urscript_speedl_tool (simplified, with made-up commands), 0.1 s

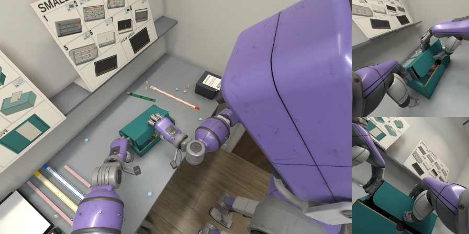R -93 664 393, -53 68 51, -49 -73 47, 34, tips 15 23 124, 21 72 125, 4 72 125, -13 71 122. L -185 699 297, 12 96 25, 24 22 -95, 47, tips 15 -16 125, 21 -79 126, 4 -77 126, -12 -78 121. Base. Camera 1620, 0 83 56, 100 0 0

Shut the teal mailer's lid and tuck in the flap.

right: speedl(in_tool([0.000, -0.048, 0.018, 0.00, 0.00, 0.00]), a=5)
right: rq_move(209)
right: set_thumb([0.000, 0.000, 0.000])
right: set_index([0.000, 0.000, 0.000])
right: set_middle([0.000, 0.000, 0.000])
right: set_ring([0.000, 0.000, 0.000])
left: speedl(in_tool([0.000, 0.000, 0.000, 0.00, 0.00, 0.00]), a=5)
left: rq_move(126)
left: set_thumb([0.000, 0.000, 0.000])
left: set_index([0.000, 0.000, 0.000])
left: set_middle([0.000, 0.000, 0.000])
left: set_ring([0.000, 0.000, 0.000])
set_base([0.000, 0.000, 0.00])
